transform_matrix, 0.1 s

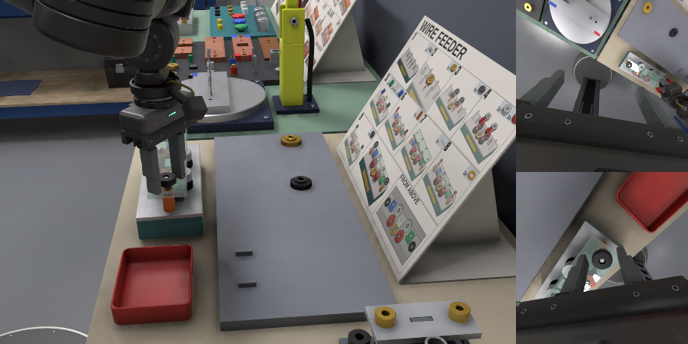R 346 -365 101, 1 -1 -100, -81 -58 0, 45. L 457 -10 447, 0 0 -100, 0 -100 0, 110. Camera 196 -1110 504, 33 82 -47, 93 -38 -2
right matrix: 0.583 -0.812 0.007 0.346 -0.812 -0.583 -0.006 -0.365 0.009 -0.003 -1.000 0.101; gripper: 0.045
left matrix: 1.000 0.000 -0.001 0.457 0.000 -1.000 0.001 -0.010 -0.001 -0.001 -1.000 0.447; gripper: 0.110

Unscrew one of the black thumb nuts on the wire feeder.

right matrix: 0.584 -0.811 0.007 0.346 -0.811 -0.584 -0.006 -0.365 0.009 -0.002 -1.000 0.101; gripper: 0.042
